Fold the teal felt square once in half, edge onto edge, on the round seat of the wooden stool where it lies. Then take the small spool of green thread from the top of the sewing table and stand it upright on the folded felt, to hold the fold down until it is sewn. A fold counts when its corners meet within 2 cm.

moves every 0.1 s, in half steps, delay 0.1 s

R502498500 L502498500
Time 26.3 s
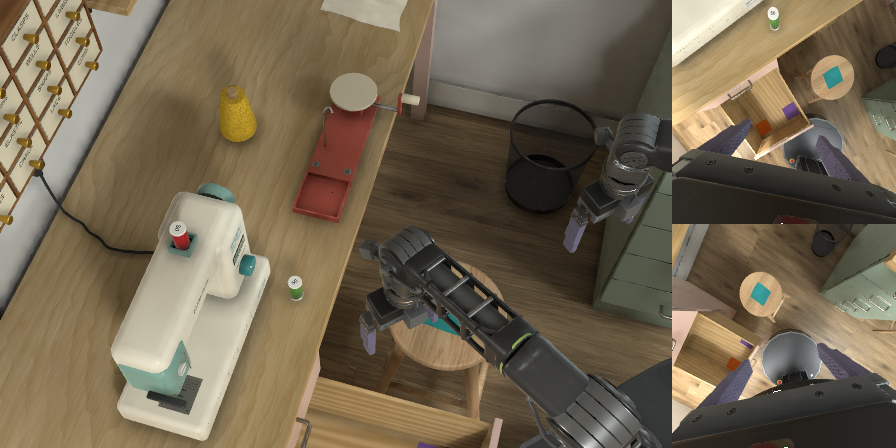C559 R606843450500600500588500548110e685770419 L518848405500600500588500548110e573772342

R502502500 L502502500
R504512497e500514500 L504512497e500514500
R504526497e502528500 L504524497e502528498
R502536500e500538500 L502536500e500538500
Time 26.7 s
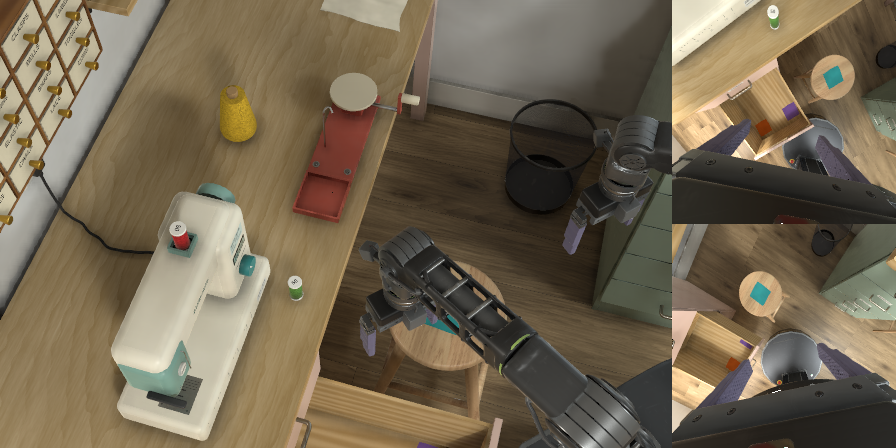C559 R606847450500600500588500548110e685773419 L518851405500600500588500548110e573775342

R502546500e500540500 L502546500e500540500
R502550500e500542500 L502550500e500542500
R502542500e500542500 L502542500e500542500
R502542500e500542500 L502540500e500542500
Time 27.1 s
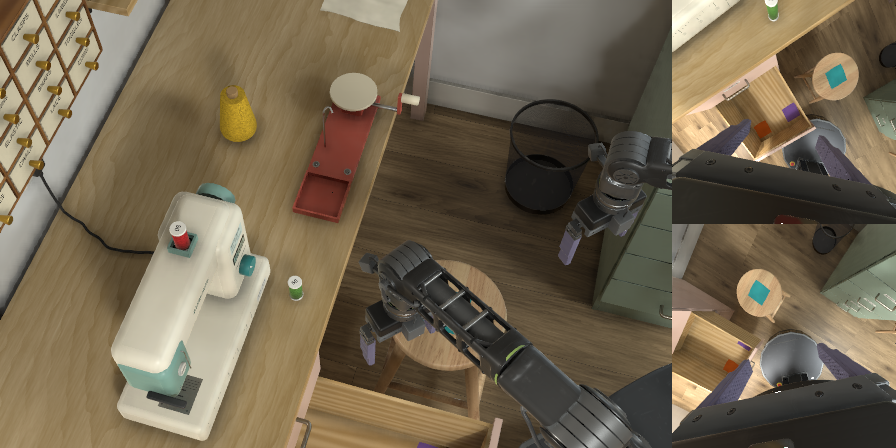C559 R606857450500600500588500548110e685782419 L518862405500600500588500548110e573784342

R502542498e502542500 L502540498e502542500
R502540498e502542500 L502540498e502542500
R504538499e502542500 L502538500e500542498
R504540499e502540500 L504540499e500542498
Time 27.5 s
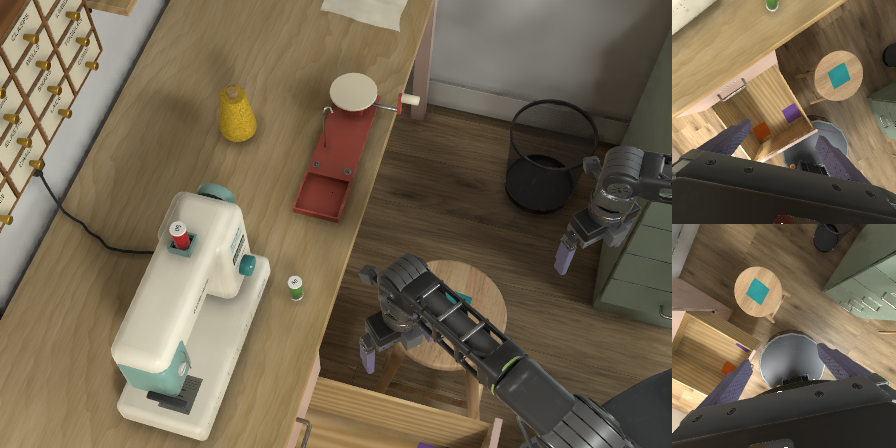C559 R606866450500600500588500548110e685791419 L518871405500600500588500548110e573794342

R502540500e500540500 L504538499e500540500
R502538498e500540500 L502536498e500540500
R502538498e500540500 L502536500e500540500
R502538500e500540500 L502538500e500540500
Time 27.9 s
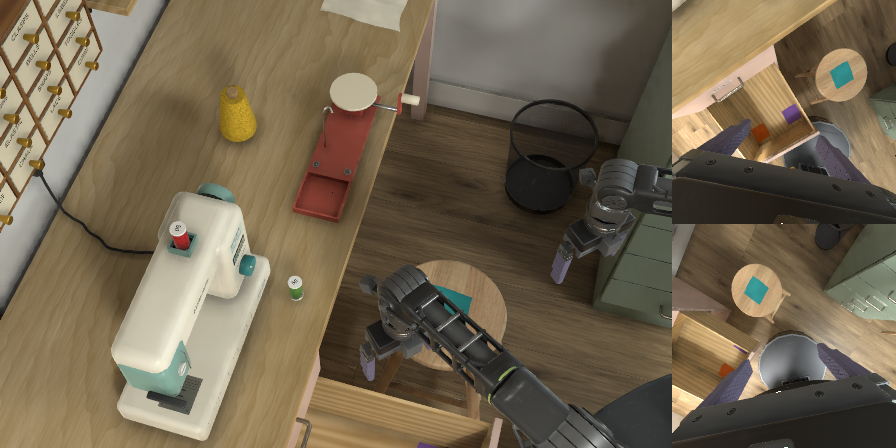C559 R606875450500600500588500548110e685800419 L518880405500600500588500548110e573803342

R502532500e500540500 L502534500e500540500
R502524500e502538500 L502524498e502538500
R502512500e502522500 L502510498e502522500
hold
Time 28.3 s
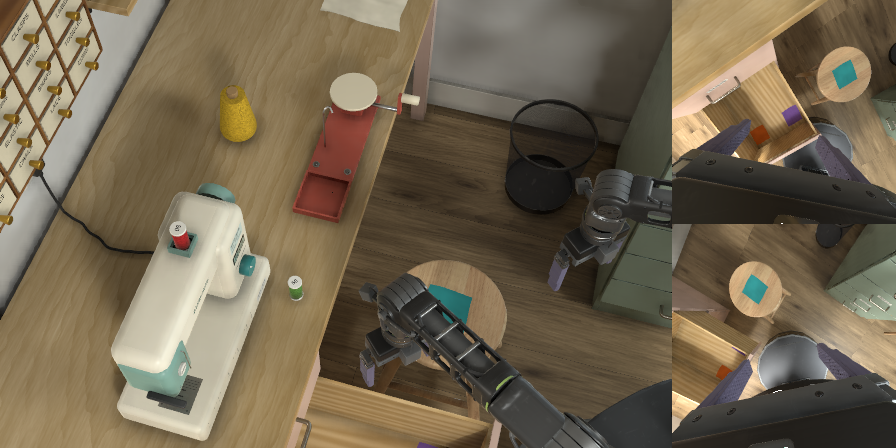C559 R606881450500600500588500548110e685808419 L518885405500600500588500548110e573810342

hold
hold
L502500500
hold
L516502509
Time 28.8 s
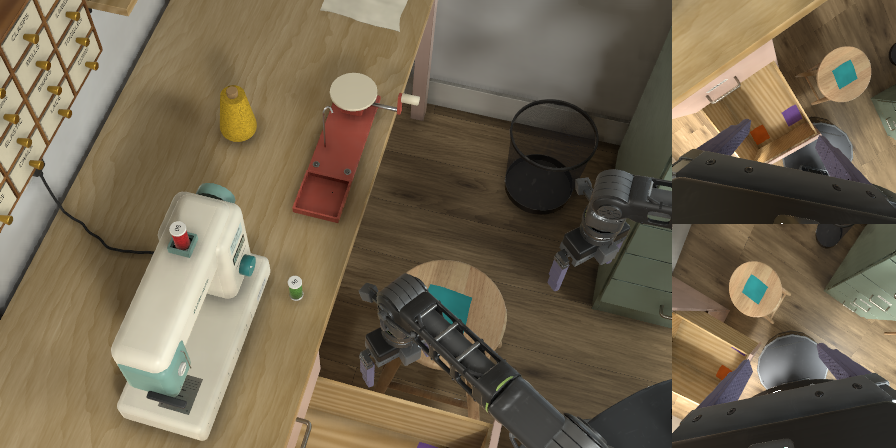C559 R606881450500600500588500548110e685807419 L518885405500600500588500548110e573810342

L535504522500502500500
L556508538500504500500
L573510551500506500500
L582514560500506500500
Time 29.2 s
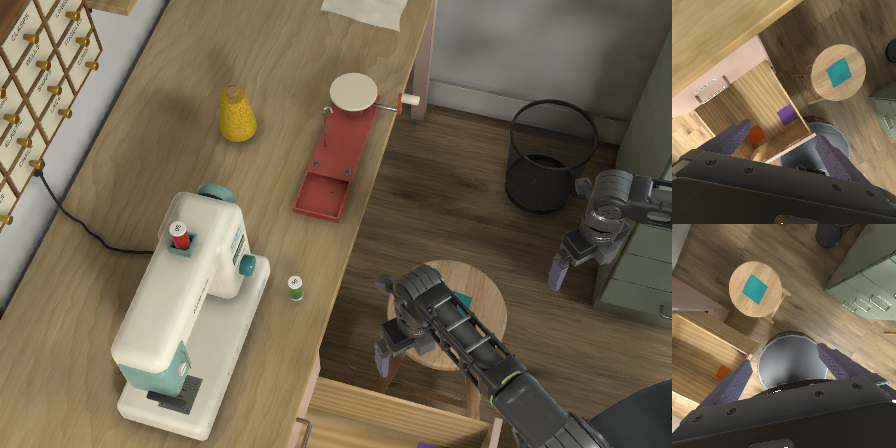C559 R606881450500600500588500548110e685807419 L529887413500600500589500545110e574809342

L583516562500506500500
L573528566502506500500
L562544570502506500497
L548558570500508500500
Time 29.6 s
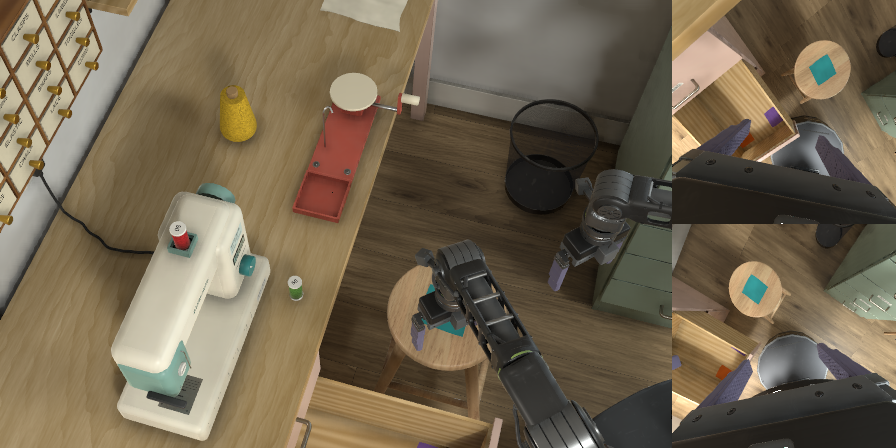C559 R606881450500600500588500548110e685807419 L545894428500600500591500541110e571810349

L537568568500510500484
L525574567502516500500
L517578566502522500472
L508582564502526500500
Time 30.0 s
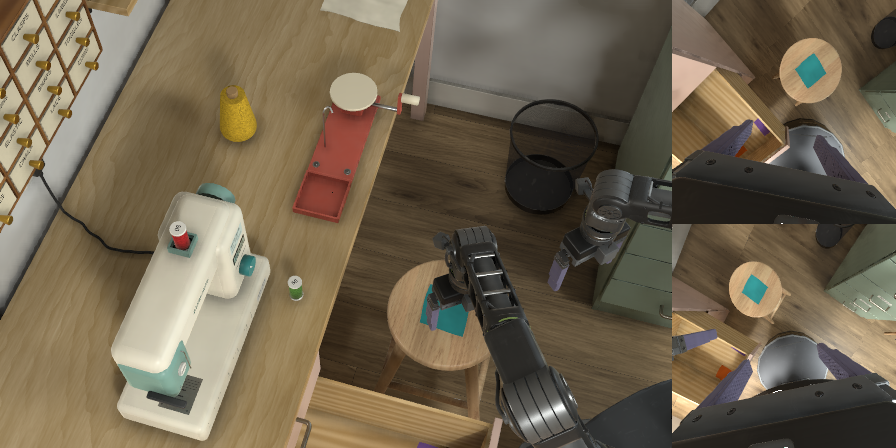C559 R606881450500600500588500548110e685807419 L551910443500600499595500530094e564814365

L504584562502526500478
R502498498 L499584561504524501500
L495586558504524501487
L492586556502522502500
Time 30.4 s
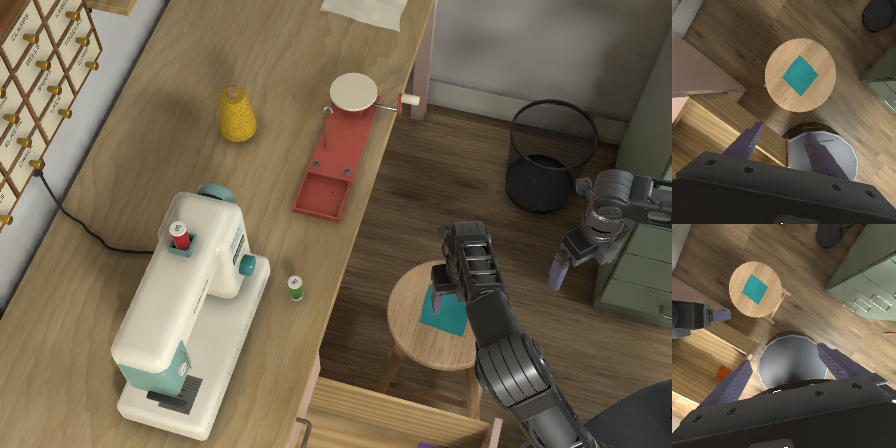C559 R606881450500600500588500548110e685807419 L551929457500600499599500512063e558823382

L488588557502520502491
L488586557502520500500
L486586558502520500491
L486588556502520502500
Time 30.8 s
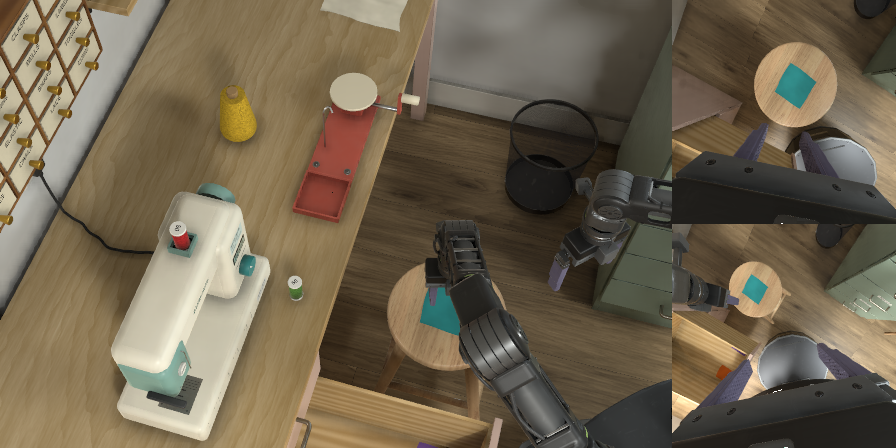C559 R606881450500600500588500548110e685807419 L550949470501600499600499497046e554838397

L486588556502520502490
L486588558502520502500
L486586556502520502492
L488582553502520502500
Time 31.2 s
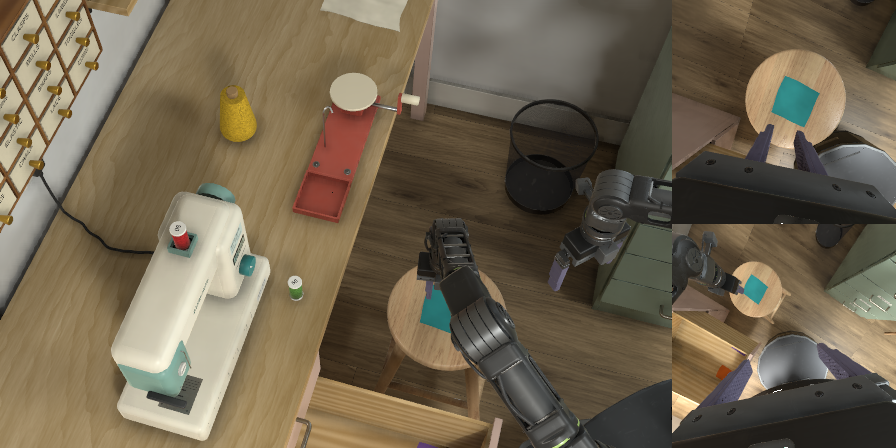C559 R606881450500600500588500548110e685807419 L547968482501600499598499482029e554857410

L487574547502518502497
L489556537502512502500
L492536524502508502500
L494518513
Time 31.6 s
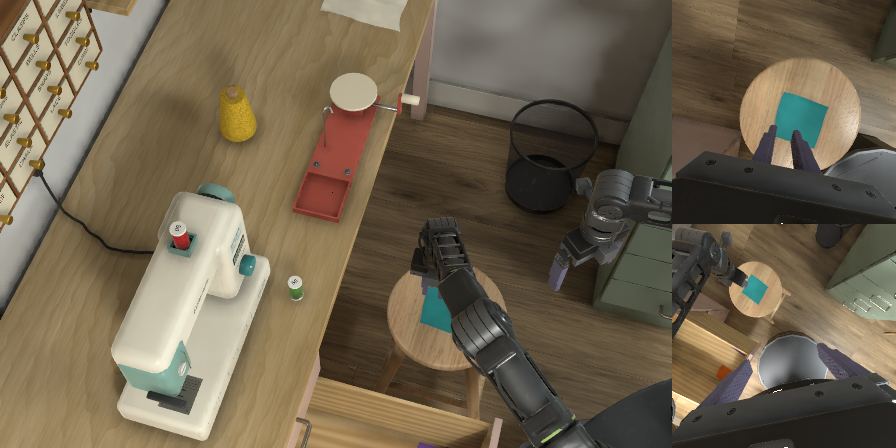C559 R606881450500600500588500548110e685807419 L546981490501600499596499472026e557873417

L497506505502502502500
hold
hold
hold
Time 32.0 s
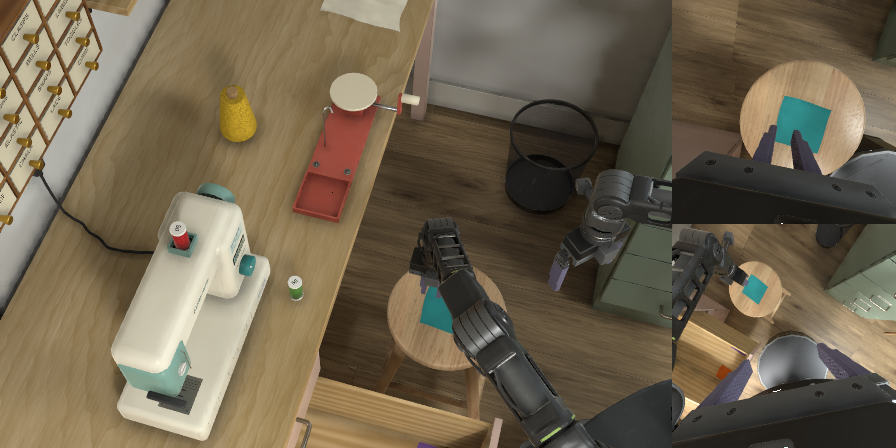C559 R606881450500600500588500548110e685807419 L545982491500600500596500471026e558874417

hold
L500496498
hold
hold
L498518500
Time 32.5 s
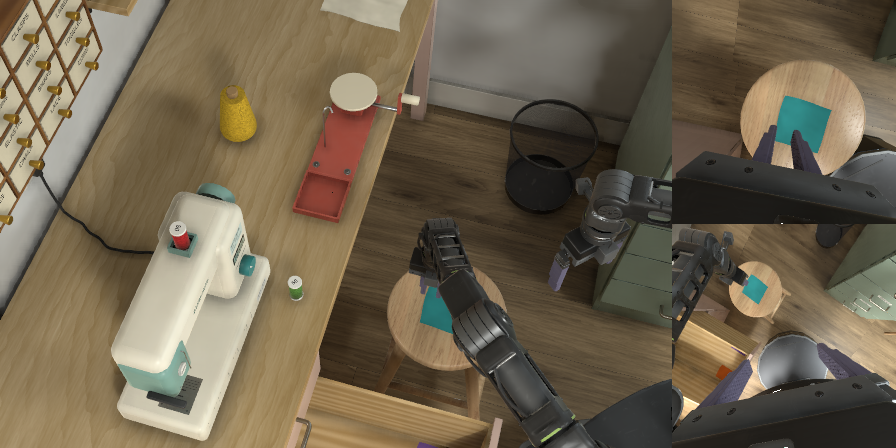C559 R606881450500600500588500548110e685807419 L545982491500600500596500471026e557874417

L496540503
L494556503
L493558503
L494550503
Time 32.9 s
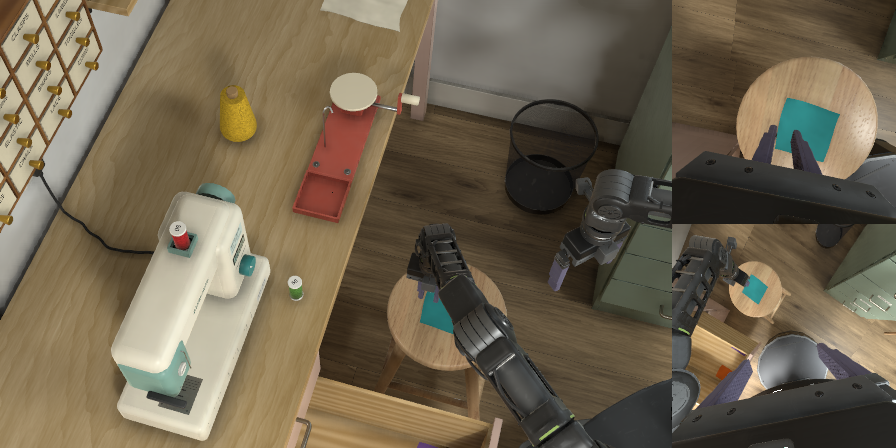C559 R606881450500600500588500548110e685807419 L544993492500600500596500471026e560885419

L498536502
L500528500
L500524498
L502514498
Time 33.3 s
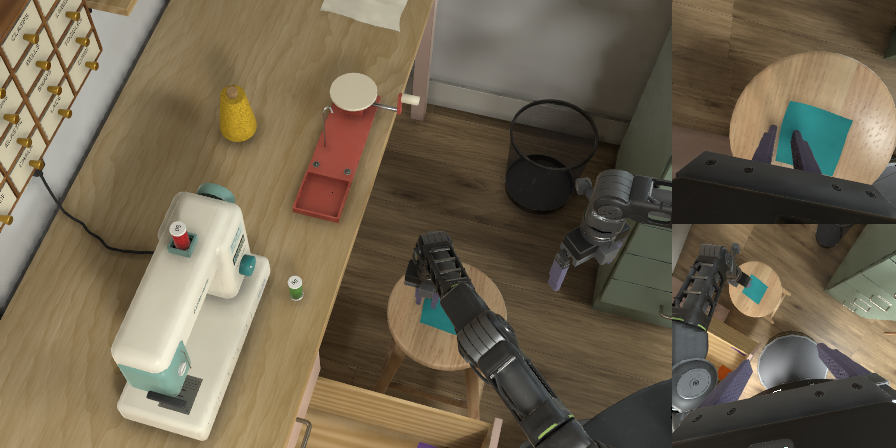C559 R606881450500600500588500548110e685807419 L543999492500600500596500471026e562892420

hold
hold
L502504498500500500495
hold
hold
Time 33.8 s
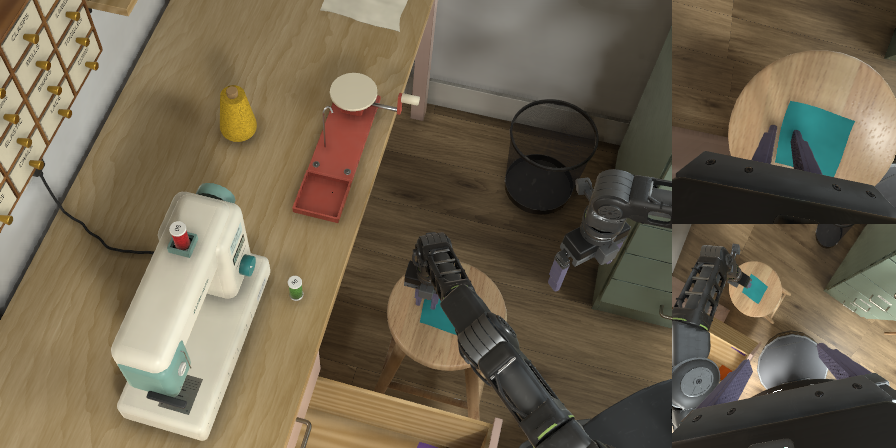C559 R606881450500600500588500548110e685807419 L543999492501600500596499471026e562893420

hold
hold
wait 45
L502504498500500502493
hold
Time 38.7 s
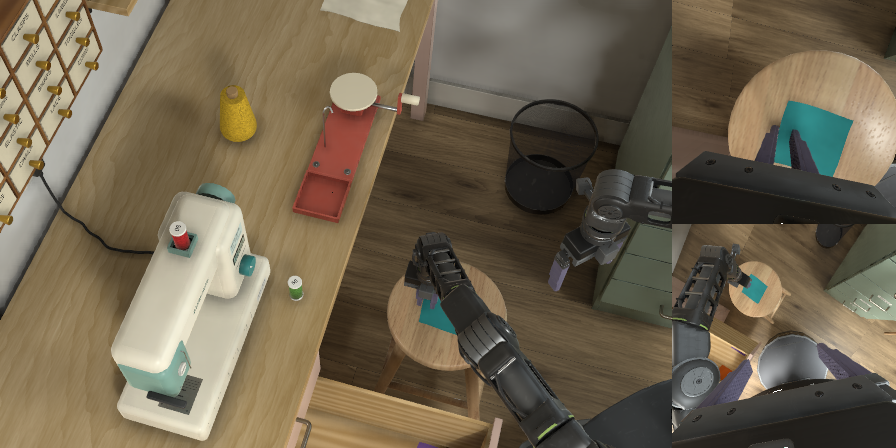C559 R606881450500600500588500548110e685807419 L543999492501600500596499471021e562893420

hold
L500504498500500500504
L500504498
hold
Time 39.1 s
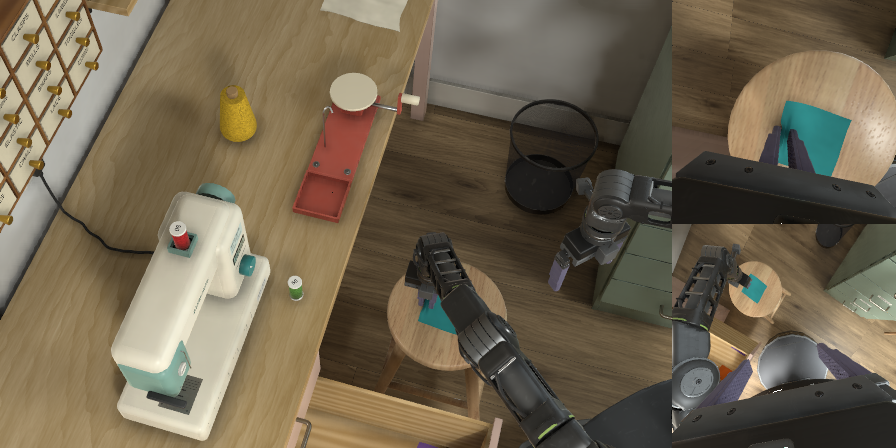C559 R606881450500600500588500548110e685807419 L543999492500600500596500471014e562893420

hold
L502504498500500502495
hold
L502504498500500500495
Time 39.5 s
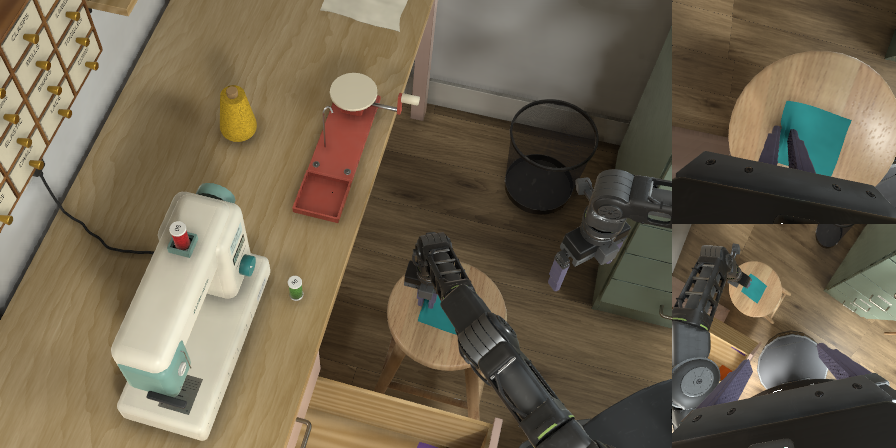C559 R606881450500600500588500548110e685807419 L543999492500600500596500471015e562892420

L502504498500502500504
hold
hold
hold
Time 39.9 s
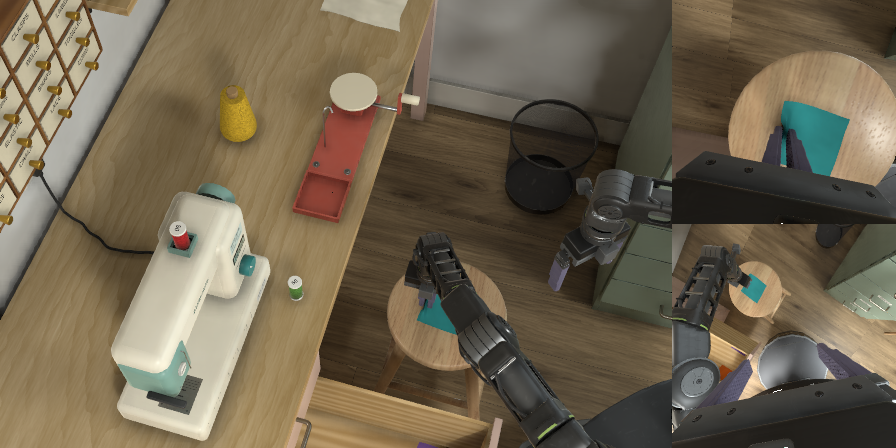C559 R606881450500600500588500548110e685807419 L543999492500600500596500470009e562893420

hold
L502504498500500500497
hold
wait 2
L502504498500500502495
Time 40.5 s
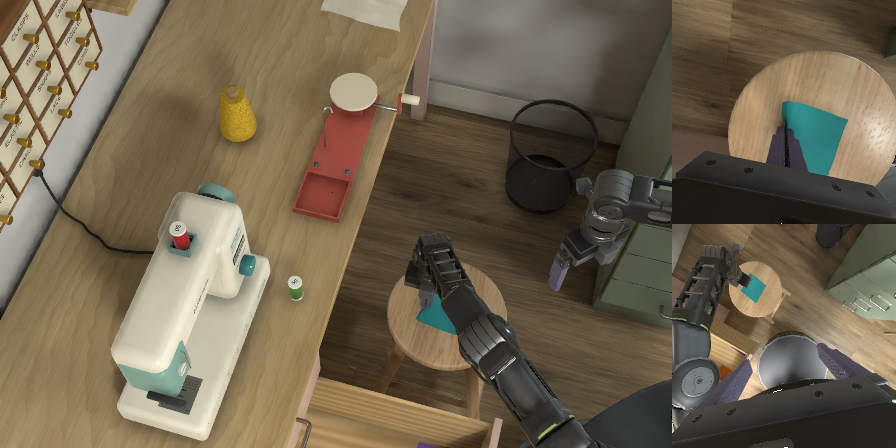C559 R606881450500600500588500548110e685807419 L543999492500600500596500470003e562893420

hold
hold
hold
Le495510497
hold
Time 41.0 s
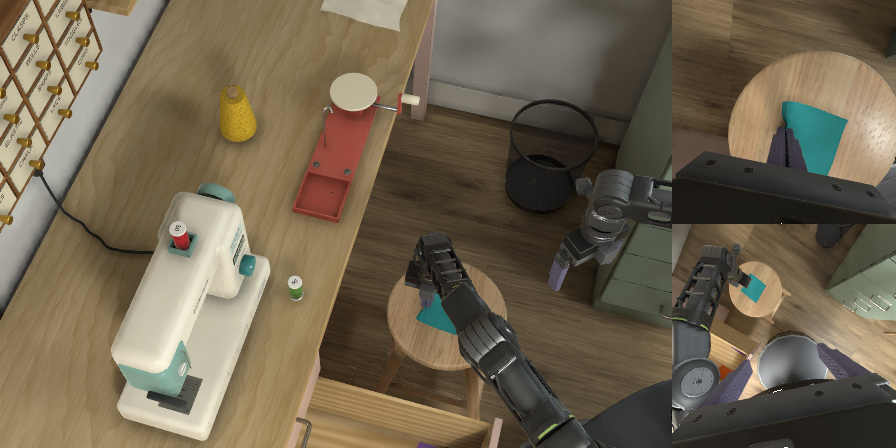C559 R606881450500600500588500548110e685807419 L544999492500600500596500470002e562893419

Le488518492
L501504496500500500500
L502500498500498502500e490506492
L506484497502500512500e482468493
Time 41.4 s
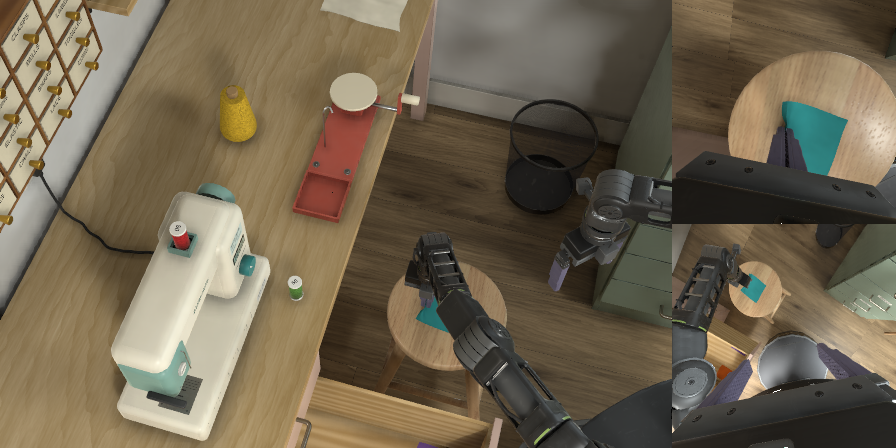C559 R606881450500600500588500548110e685807419 L544999492500600500596500471002e559894418

L509468496506500519500
L511462496509500525500
L515468493507500527500
L517476493508500529500
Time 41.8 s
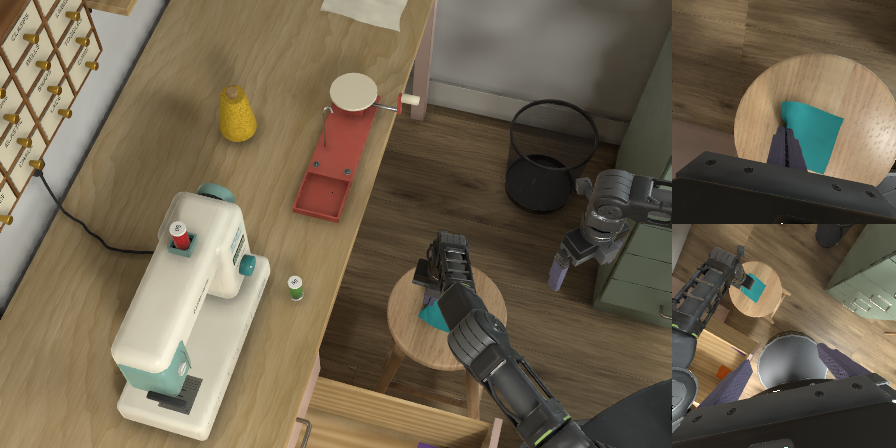C559 R606881450500600500588500548110e685807419 L545995491484599505594516471002e558879418

L517480493510500531500
L521482492510500531500
L523484492508500531500
L525488491508500531500
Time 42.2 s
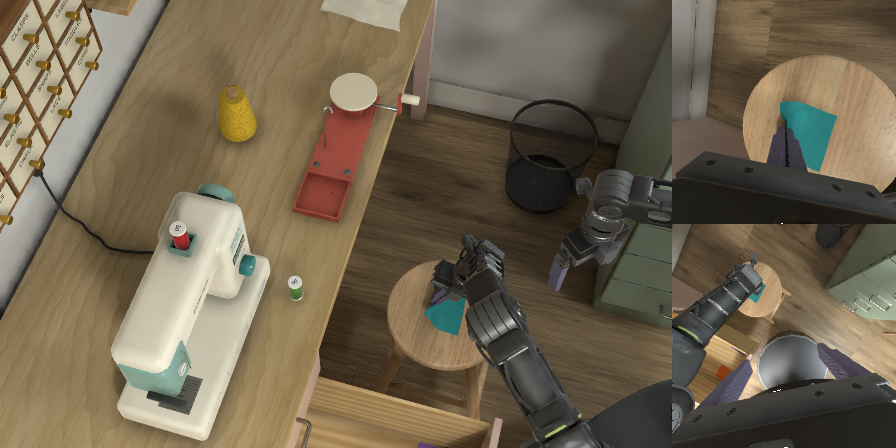C559 R606881450500600500588500548110e685807419 L550991490463592512588539473002e568869422

L525492491509500529500
L515494495
L506496499501498506500
hold
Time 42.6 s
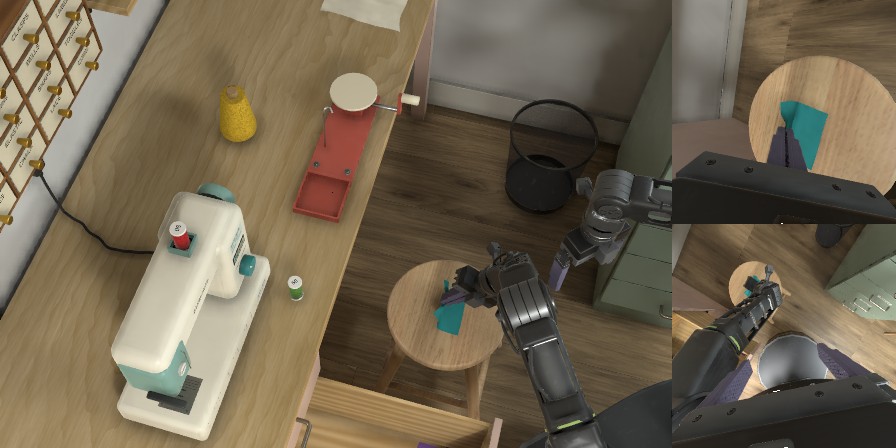C559 R607881450500600500588500548110e685807419 L554989489449584516581554475002e577867425

L500500498500500500500
hold
hold
hold
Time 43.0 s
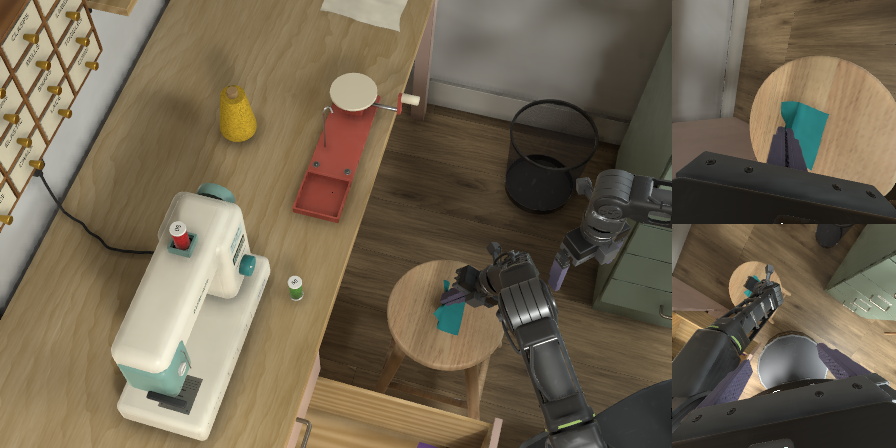C559 R607881450500600500588500548110e685807419 L554989489449584516581554475002e577867425

Le489506498
Le477510494
Le468514492
Le464520491
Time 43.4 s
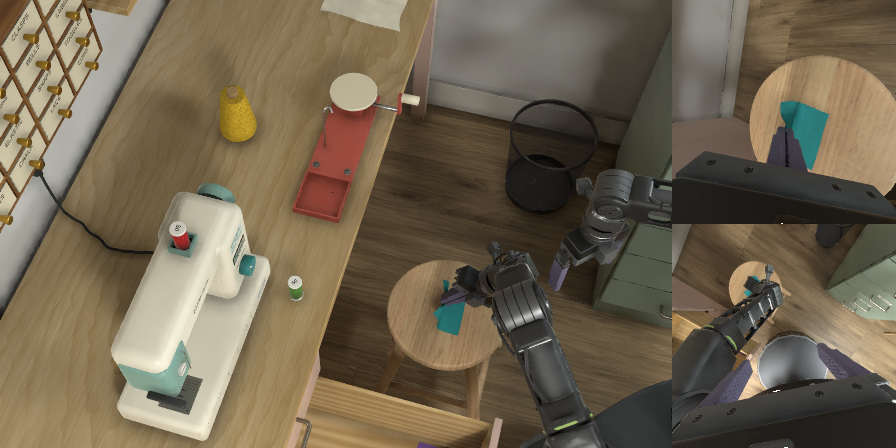C559 R606881450500600500588500548110e685807419 L554989489449584515581554475002e573869424

L502500500e466522490
L507504497504500511500e496524503
L515506495509500525500e538522517
L523510494510500531500e559528523
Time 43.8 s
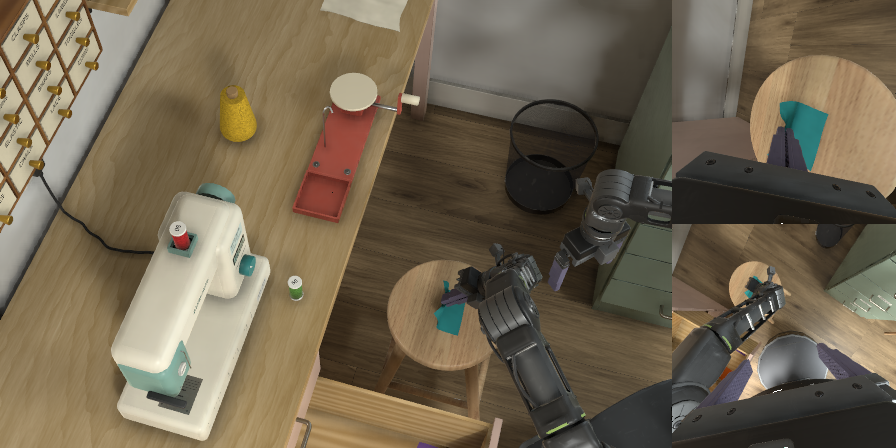C559 R606881450500600500588500548110e685807419 L555990488442579518576561477002e572873424

L523508494510498533500e557540520
L523510494510498531500e548552515
L521514494509500529500e536558507
L519516492507500525500e531564504
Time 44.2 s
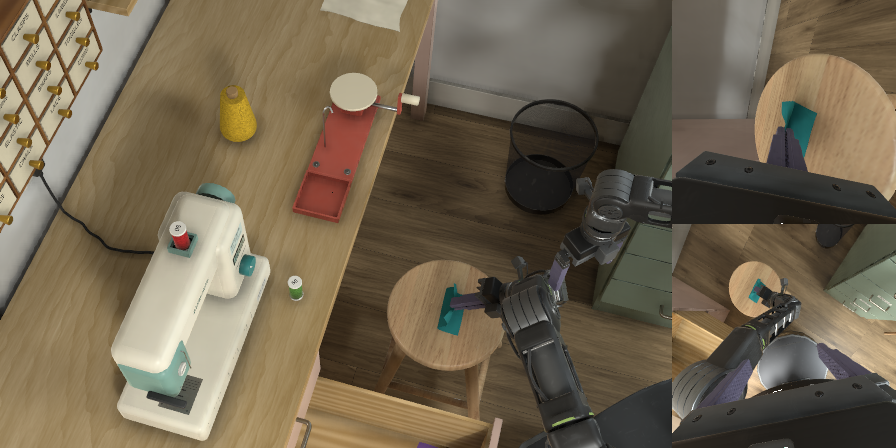C559 R607881450500600500588500548110e685808419 L561994487424561522559579483002e582884428

L517518493506500521514e533558502
L509512496505500513500
hold
hold
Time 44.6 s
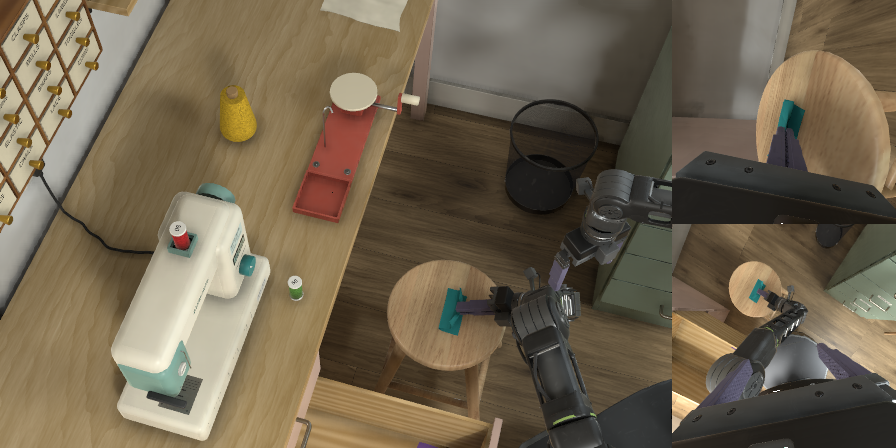C559 R607881450500600500588500548110e685808419 L562996486419554523552584485009e587892428

hold
hold
L502498500
L513488495e494496499
L527474491500500500511e492486500
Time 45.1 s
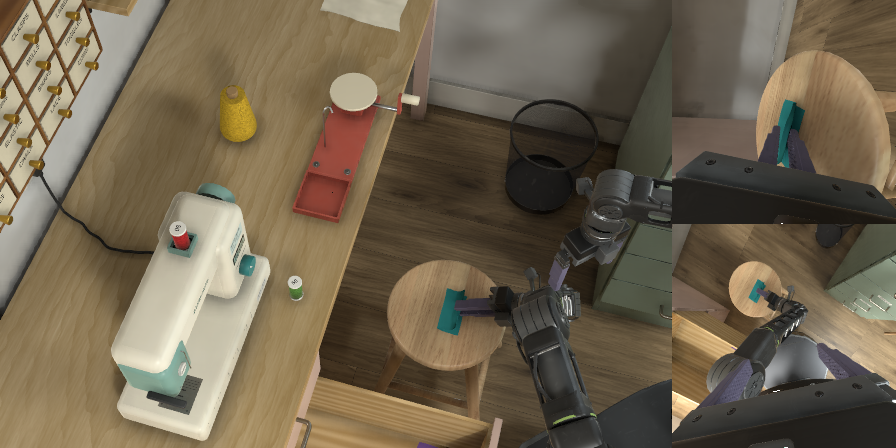C559 R607881450500600500588500548110e685808419 L563996486419554523552584485016e587892428

L527458491498500490500e471464499
L519446494494500479524e455432496
L511438496491500471500e442416486
L507436497490500467500e428422475
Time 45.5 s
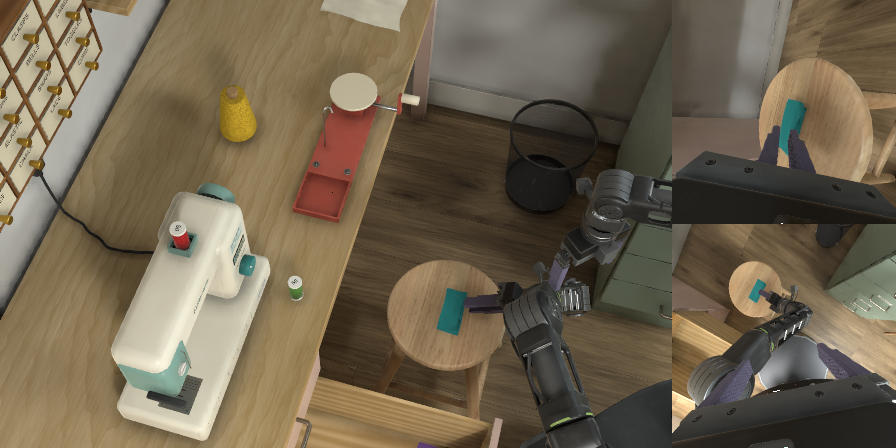C559 R607881450500600500588500548110e685807419 L568986485426563522561577482022e578878427

L504454497494500477500
hold
hold
hold
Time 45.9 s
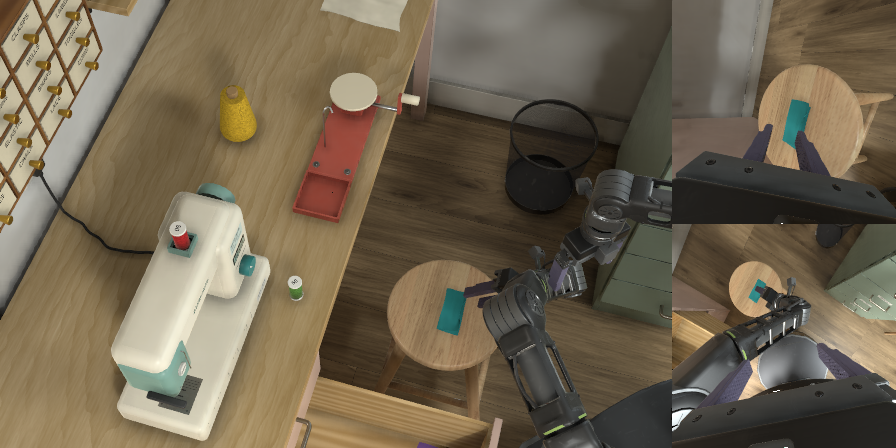C559 R607881450500600500588500548110e685807419 L569979485435573520570568479040e572872424

hold
L481490487504494497500e493482495
L460482473507488495505e485456487
L442474460511484492500e477434476
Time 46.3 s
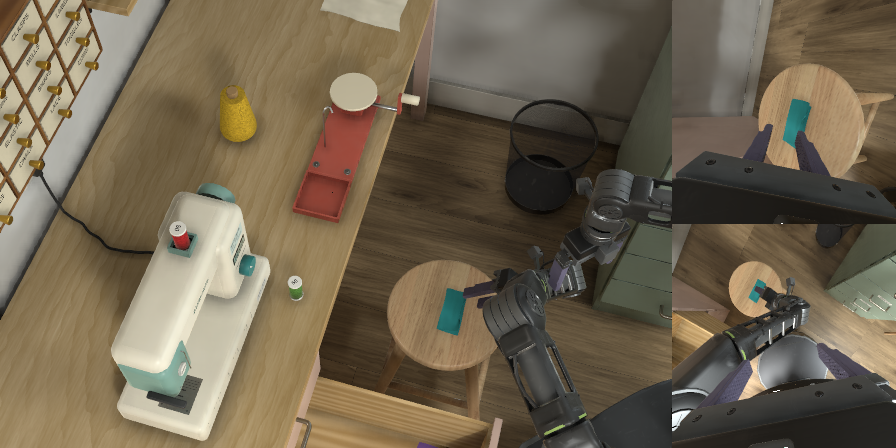C559 R607881450500600500588500548110e685807419 L566977483435574519572568483040e570867422

L428466451513482492508e463432464
L421462446514478489500e444440452
L421462446516478489504
L421454448516478489500
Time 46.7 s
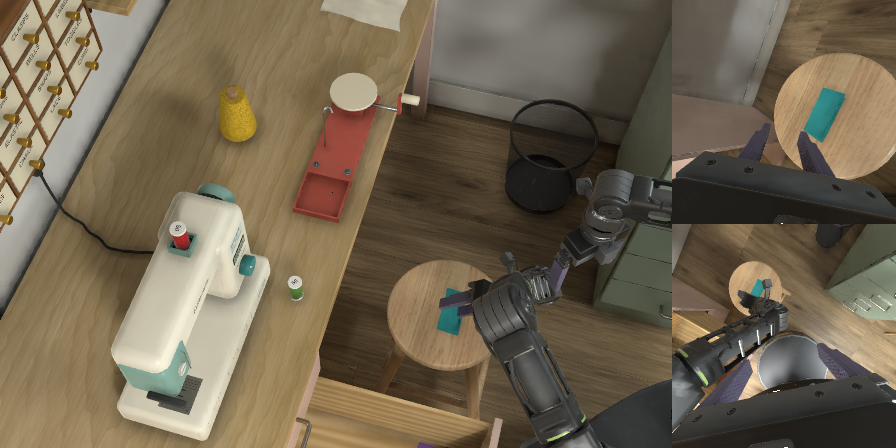C559 R606881450500600500588500548110e685807419 L550970472438576518578563501052e559853412

L424446451515476491500
L429436458515476491500
L436428463516476489500
L443420470516476489500
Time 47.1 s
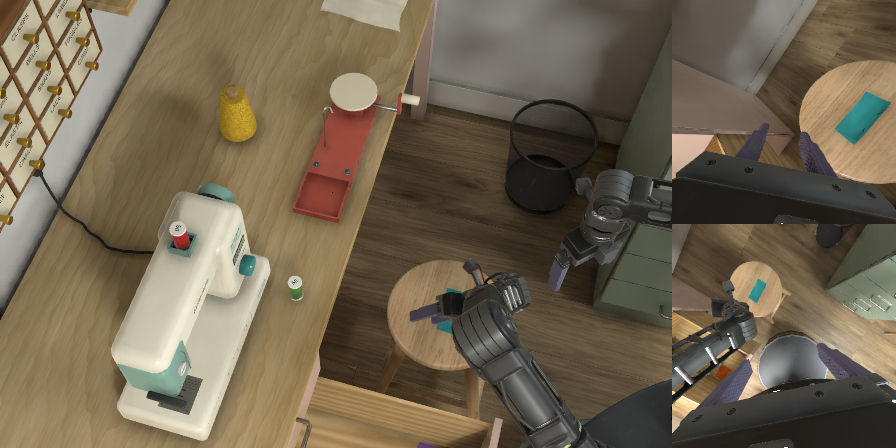C559 R606881450500600500588500548110e685807419 L534958462441579517580556522052e552840396

L451412477516476489503
L458406483516476489500
L465402488517476491500
L468400492515478491500e511460437
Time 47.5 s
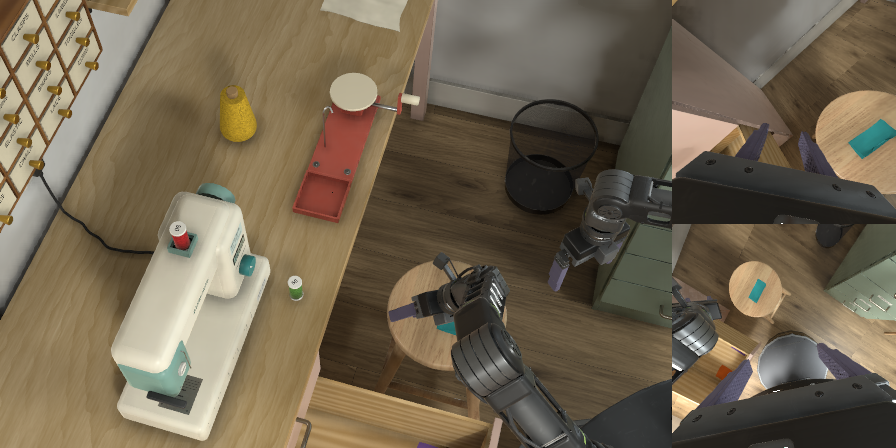C559 R606881450500600500588500548110e685807419 L523938458445582517579544543052e552827380

L470400493514478489500e511466441
L466400492514478489500
L464402495517478491500
L458404492517476491500
